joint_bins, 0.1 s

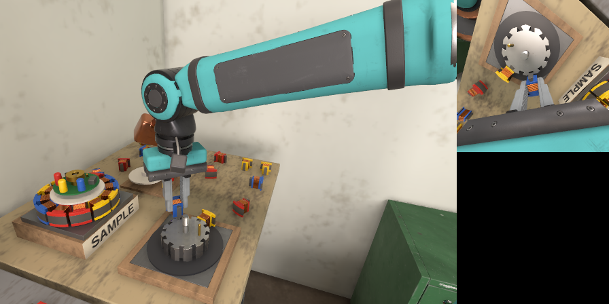R joints -5 -10 118 0 72 33, 538 39 81, 0 0 -100, 48 88 0, 20. Base. Camera 215 364 408, 49 -77 -42, -83 -56 6

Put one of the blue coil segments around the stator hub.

128 128 128 128 128 128 0 128 128 128
